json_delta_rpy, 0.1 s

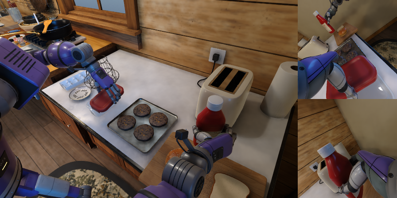R 676 17 191, 13 90 -43, 99 -13 2, 69, tips 15 6 125, 20 90 125, 4 90 126, -13 86 122. L 311 345 106, -4 13 -99, -75 65 12, 94, tips 14 7 124, 22 -103 125, 4 -101 125, -12 -101 121. Camera 484 -301 613, 3 76 -65, 99 -10 -7

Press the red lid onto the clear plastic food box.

{"right": {"grip": 0.57}, "left": {"position": {"x": -3.0, "y": -0.3, "z": 0.0}, "rotation": {"roll": 0.2, "pitch": 0.1, "yaw": -0.9}, "grip": 0.82}}
